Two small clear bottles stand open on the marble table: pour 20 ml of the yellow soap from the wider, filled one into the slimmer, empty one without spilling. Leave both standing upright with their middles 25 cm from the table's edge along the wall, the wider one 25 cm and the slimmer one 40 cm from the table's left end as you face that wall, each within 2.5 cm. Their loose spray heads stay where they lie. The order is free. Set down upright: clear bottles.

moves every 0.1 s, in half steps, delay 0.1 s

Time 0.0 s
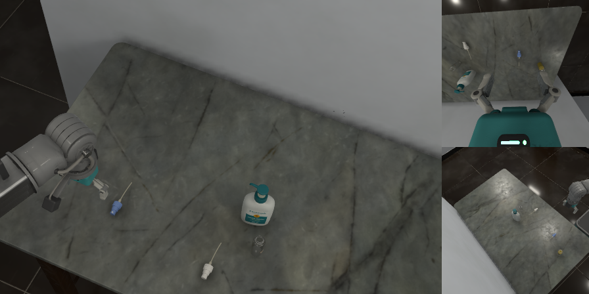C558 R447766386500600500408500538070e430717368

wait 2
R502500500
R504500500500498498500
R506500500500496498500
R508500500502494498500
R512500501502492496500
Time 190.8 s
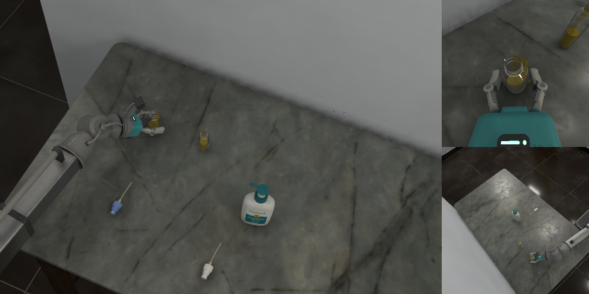C558 R476835475577547544550500413050e426812432

hold
hold
hold
hold
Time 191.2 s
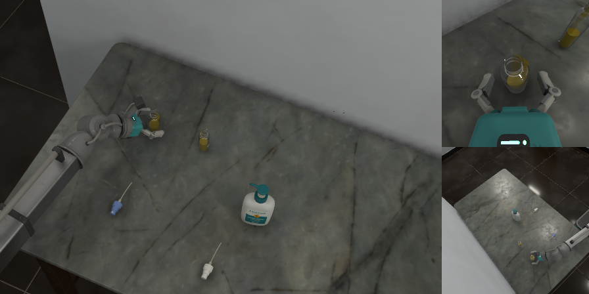C558 R476835475577547544550500413070e426812432

hold
R496500498
R490500494
R482498489
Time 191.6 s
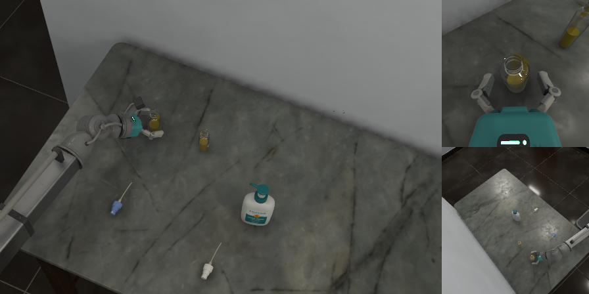C558 R476835474577547544550500413070e426812431

R477498487
R471500485
R467500480
R467500480
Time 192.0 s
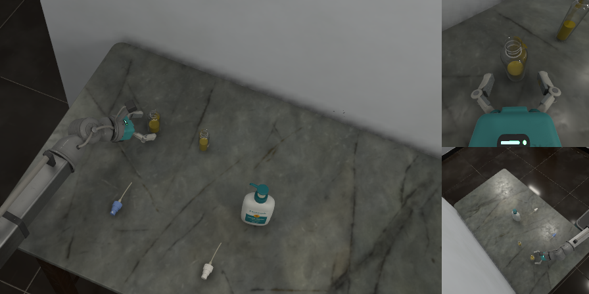C558 R470835471577547544550500413070e421812428

R467500482
R469500483
R473500485
R482500489
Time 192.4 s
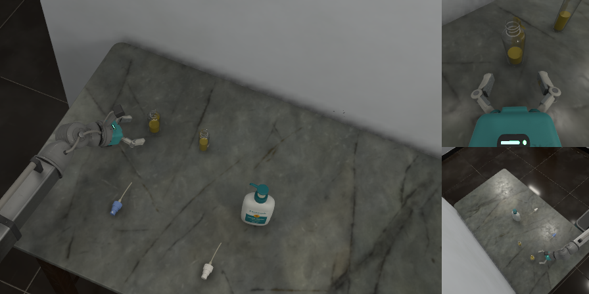C558 R463835467577547544550500413070e415812424

R488500493
hold
hold
hold
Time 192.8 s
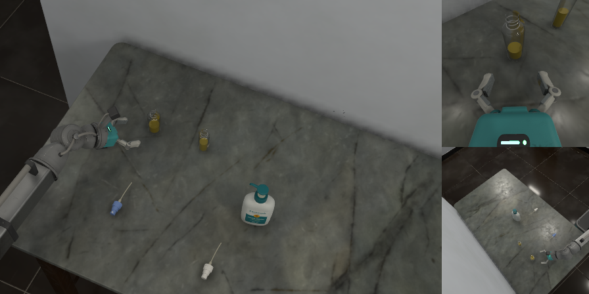C558 R461835466577547544550500413070e412812422

hold
hold
hold
hold
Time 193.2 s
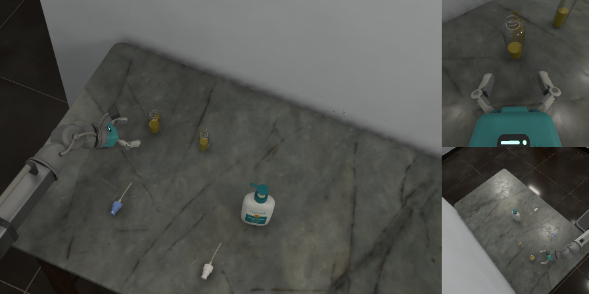C558 R461835466577547544550500413070e412812422

R500496500
R500488500e500488500
R500476500e500474500
R500462498e500464500
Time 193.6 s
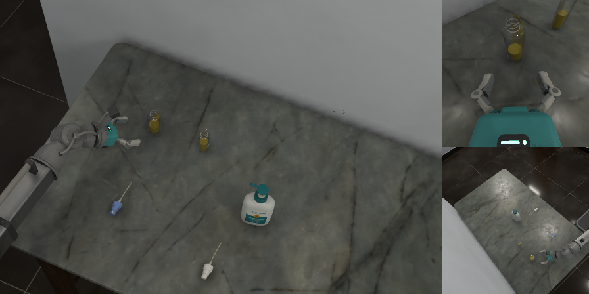C558 R461833466577547544550500413070e412811422

R500452498e498458498
R500442500e496456498
R500444500e498456500
R500448500e498456500
